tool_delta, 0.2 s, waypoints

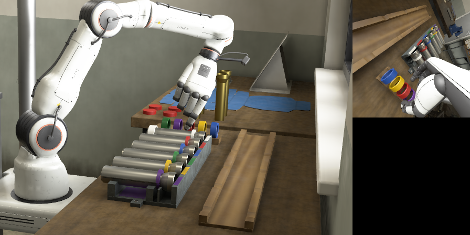R 68 427 1831, -27 91 33, -20 28 -94, 45, tips 21 21 176, 21 112 178, 9 62 105, -14 57 93, -30 55 85. Camera 495, 1 23 97, 100 -5 0

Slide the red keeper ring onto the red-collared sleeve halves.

R501501504500500500499t500500500i500500500m500500500r500500500l500500499
